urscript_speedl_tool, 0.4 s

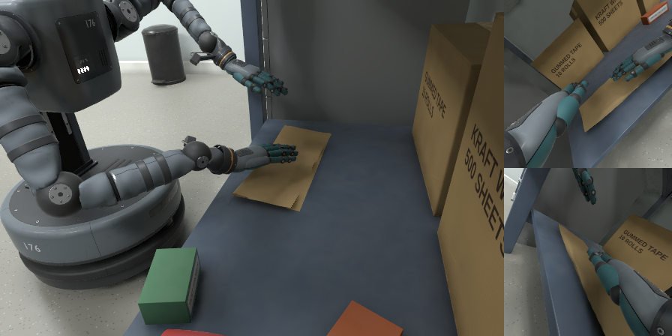R -5 464 738, 33 91 25, 76 -41 50, 29, tips 56 103 75, 26 142 99, 5 154 102, -18 143 100, -40 122 87. L -20 345 962, 21 97 -10, -83 23 50, 29, tips 56 -104 74, 27 -143 97, 5 -154 102, -18 -142 101, -40 -123 85. Camera 681, -4 51 86, 100 7 0

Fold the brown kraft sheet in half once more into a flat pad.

speedl(in_tool([0.001, 0.010, -0.011, 0.11, -0.23, 0.56]), a=5) # right
rq_move(178) # right
set_thumb([0.000, 0.000, 0.000]) # right
set_index([0.000, 0.000, 0.000]) # right
set_middle([0.000, 0.000, 0.000]) # right
set_ring([0.000, 0.000, 0.000]) # right
set_little([0.000, 0.000, 0.000]) # right
speedl(in_tool([0.068, 0.010, -0.096, 0.00, 0.19, 0.50]), a=5) # left
rq_move(178) # left
set_thumb([0.000, 0.000, 0.000]) # left
set_index([0.000, 0.000, 0.000]) # left
set_middle([0.000, 0.000, 0.000]) # left
set_ring([0.000, 0.000, 0.000]) # left
set_little([0.000, 0.000, 0.000]) # left
